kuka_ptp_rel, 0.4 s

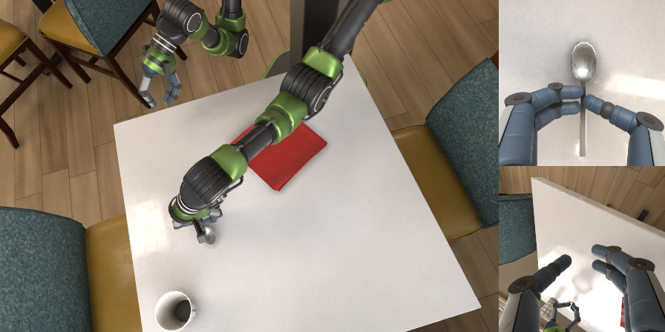R joints -7 16 137 -19 -88 -161, 573 -206 96, 46 0 -89, -83 34 -44, 26, tips 0 -23 146, 12 21 147, -12 21 147. L joints -10 60 51 19 -76 151, 799 55 27, -1 1 -100, 75 -66 -2, 1, tips 0 10 128, 12 -7 129, -12 -8 130. Torso joints 343. Camera 886 342 879, -29 -27 -92, -48 87 -10

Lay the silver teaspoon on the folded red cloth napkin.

L: PTP_REL {A1 0.00, A2 -0.65, A3 -0.59, A4 0.10, A5 1.16, A6 -0.42}
L: GRIP(0.0)
